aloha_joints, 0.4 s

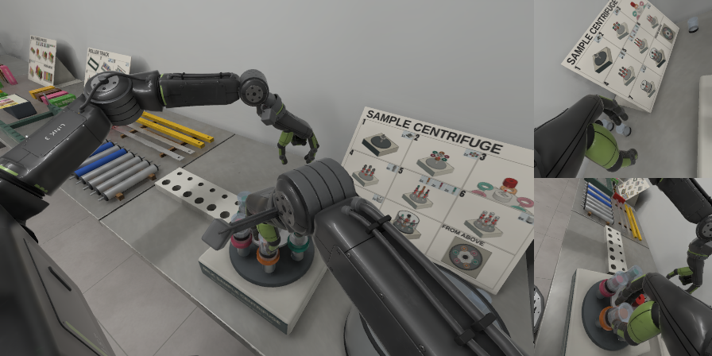R joints 115 57 -93 125 109 -58 2, 368 -105 181, 3 2 -100, 39 92 3, 22, tips 15 27 124, 24 62 125, 6 66 125, -10 43 56, -22 42 51. L joints 111 16 -109 62 111 -52 4, 634 25 158, 0 0 -100, -77 64 0, 48, tips 15 -15 124, 24 -79 125, 6 -79 125, -10 -40 66, -22 -40 59. Torso joints 328. Base. Camera 164 -307 550, 57 54 -62, 67 -74 -3
[1.932, 0.278, -1.899, 1.081, 1.943, -0.901, 0.062, 0.50, 0.015, -0.015, 0.124, 0.024, -0.079, 0.125, 0.006, -0.079, 0.125, -0.010, -0.040, 0.066, -0.022, -0.040, 0.059, 2.008, 0.992, -1.615, 2.184, 1.901, -1.020, 0.041, 0.23, 0.015, 0.027, 0.124, 0.024, 0.062, 0.125, 0.006, 0.066, 0.125, -0.010, 0.043, 0.056, -0.022, 0.042, 0.051, 0.328, 0.000, 0.000, 0.000]

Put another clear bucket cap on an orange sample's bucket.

[1.933, 0.279, -1.899, 1.083, 1.943, -0.900, 0.063, 0.50, 0.015, -0.016, 0.124, 0.024, -0.079, 0.125, 0.006, -0.079, 0.125, -0.010, -0.040, 0.065, -0.022, -0.040, 0.059, 2.012, 0.991, -1.610, 2.180, 1.906, -1.025, 0.041, 0.07, 0.018, 0.057, 0.112, 0.022, 0.048, 0.119, 0.005, 0.049, 0.117, -0.011, 0.042, 0.056, -0.021, 0.042, 0.051, 0.328, 0.000, 0.000, 0.000]
